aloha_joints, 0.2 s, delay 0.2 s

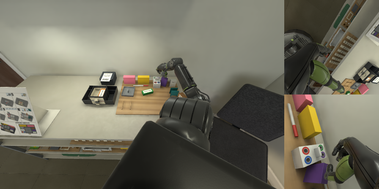R joints -19 49 54 80 52 -61 -32, 294 -749 108, 1 -30 -95, 95 -28 10, 14, tips 17 25 106, 17 67 107, 7 43 74, -10 41 66, -21 40 59. L joints 53 77 -61 121 96 -51 137, 427 190 206, 28 -93 -24, -11 -28 95, 96, tips 15 12 123, 21 -106 124, 4 -106 125, -13 -107 122, -28 -104 102. Torso joints 452. Base. Head -58 47. Camera 63 -69 621, 36 -58 -73, -85 -53 0
[0.925, 1.338, -1.063, 2.120, 1.678, -0.891, 2.396, 1.00, 0.015, 0.012, 0.123, 0.021, -0.106, 0.124, 0.004, -0.106, 0.125, -0.013, -0.107, 0.122, -0.028, -0.104, 0.102, -0.331, 0.857, 0.945, 1.397, 0.901, -1.063, -0.553, 0.15, 0.017, 0.025, 0.106, 0.017, 0.067, 0.107, 0.007, 0.043, 0.074, -0.010, 0.041, 0.066, -0.021, 0.040, 0.059, 0.452, 0.000, 0.000, 0.000, -1.012, 0.821]

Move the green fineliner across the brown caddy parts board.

[0.925, 1.338, -1.063, 2.120, 1.678, -0.891, 2.396, 1.00, 0.015, 0.012, 0.123, 0.021, -0.106, 0.124, 0.004, -0.106, 0.125, -0.013, -0.107, 0.122, -0.028, -0.104, 0.102, -0.214, 0.888, 0.949, 1.228, 0.669, -1.074, -0.173, 0.00, 0.017, 0.033, 0.104, 0.018, 0.059, 0.105, 0.006, 0.043, 0.073, -0.010, 0.040, 0.066, -0.021, 0.040, 0.059, 0.452, 0.000, 0.000, 0.000, -1.012, 0.821]
